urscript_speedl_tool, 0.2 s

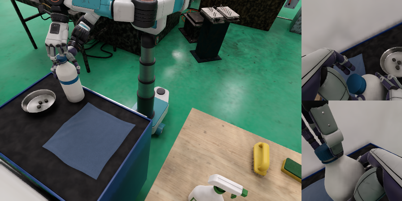R -359 561 641, 33 50 -80, -92 0 -38, 80, tips 15 0 123, 21 98 121, 4 93 123, -13 91 120, -28 92 103. L -357 466 636, 0 100 0, 14 0 99, 54, tips 15 -13 122, 24 -82 123, 6 -82 123, -9 -32 78, -18 -33 69. Camera 779, 4 75 66, 100 -5 0

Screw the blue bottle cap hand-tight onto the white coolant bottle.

speedl(in_tool([0.000, 0.000, 0.000, 0.00, 0.00, 0.00]), a=5) # right
rq_move(77) # right
set_thumb([0.001, -0.001, 0.005]) # right
set_index([-0.001, 0.008, 0.000]) # right
set_middle([0.000, 0.000, 0.000]) # right
set_ring([0.000, 0.000, 0.000]) # right
set_little([0.000, 0.000, 0.000]) # right
speedl(in_tool([-0.002, 0.000, -0.001, 0.00, 0.01, -1.75]), a=5) # left
rq_move(106) # left
set_thumb([0.000, 0.000, 0.000]) # left
set_index([0.000, 0.000, 0.000]) # left
set_middle([0.000, 0.000, 0.000]) # left
set_ring([0.000, 0.000, 0.000]) # left
set_little([0.000, 0.000, 0.000]) # left
